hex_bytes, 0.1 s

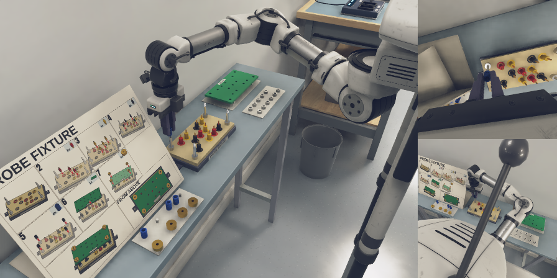R -121 607 830, 0 100 0, 51 0 86, 15. Base. Camera 710, -1 61 79, 100 1 0

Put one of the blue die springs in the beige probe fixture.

8037FD80E800800800FFF800800800
